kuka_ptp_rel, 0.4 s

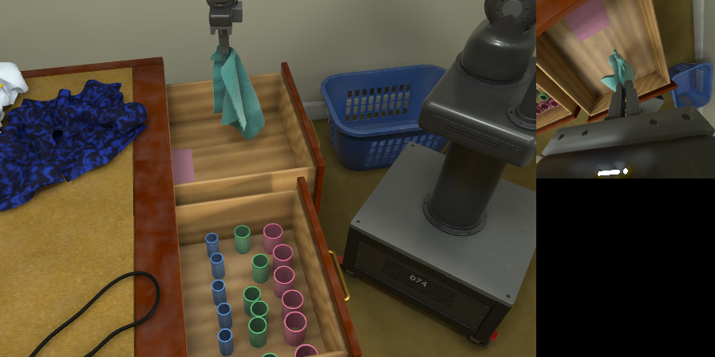R joints -4 51 52 85 -47 66 -148, 587 367 322, 4 -6 -100, 56 -82 7, 5. Camera -87 1171 977, 39 -57 -73, -83 -56 0

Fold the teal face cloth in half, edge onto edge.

GRIP(0.0)
